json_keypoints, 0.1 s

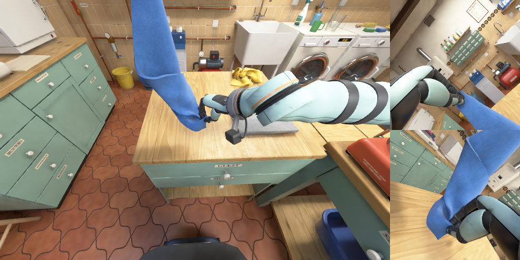R 493 -53 968, 21 17 -96, 76 59 28, 0, tips 12 36 102, 14 50 105, 4 47 104. L 571 67 1306, 52 0 -85, -85 0 -52, 0, tips 11 -35 105, 15 -36 103, 5 -41 107. Base. Head -3 34. Camera 220 -5 1242, 64 -4 -77, -5 -100 1
{"right": {"points": [467.2, -73.5, 1083.0, 485.3, -58.7, 964.8, 500.7, -46.6, 970.4], "thumb": [12.1, 35.6, 102.3], "index": [14.2, 50.1, 105.0], "middle": [3.6, 46.9, 104.3]}, "left": {"points": [508.0, 67.2, 1408.2, 562.4, 67.0, 1300.8, 579.4, 66.9, 1311.3], "thumb": [11.1, -34.8, 105.4], "index": [15.5, -36.5, 103.3], "middle": [5.4, -40.8, 106.9]}, "base": [0.0, 0.0, 0.000], "head": [-0.052, 0.600]}

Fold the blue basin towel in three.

{"right": {"points": [468.0, -73.5, 1081.8, 486.4, -58.6, 963.7, 501.6, -46.9, 969.2], "thumb": [13.1, 31.6, 103.3], "index": [17.3, 48.1, 104.0], "middle": [3.6, 50.5, 104.8]}, "left": {"points": [507.2, 66.5, 1408.8, 561.9, 66.3, 1301.6, 578.9, 66.2, 1312.1], "thumb": [14.8, -56.7, 96.5], "index": [16.6, -28.8, 99.7], "middle": [4.0, -32.4, 102.2]}, "head": [-0.052, 0.602]}
